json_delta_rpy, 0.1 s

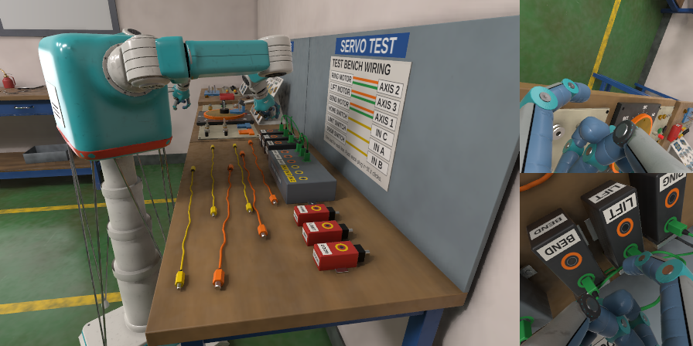R 581 -88 983, 51 13 -85, 86 -18 49, 0, tips 0 26 79, 28 0 123, 0 28 123, 15 0 93. L 412 409 999, 9 68 -73, -66 59 46, 0, tips 0 -26 79, 28 0 123, 0 -28 123, 15 0 92. Base. Camera -210 -987 1256, 58 71 -39, 77 -63 0

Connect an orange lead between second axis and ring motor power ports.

{"right": {"position": {"x": -6.9, "y": -1.3, "z": 2.3}, "rotation": {"roll": -2.8, "pitch": 1.3, "yaw": 2.2}}, "left": {"position": {"x": 0.8, "y": 1.4, "z": -1.6}, "rotation": {"roll": 0.2, "pitch": -0.1, "yaw": 0.3}}}
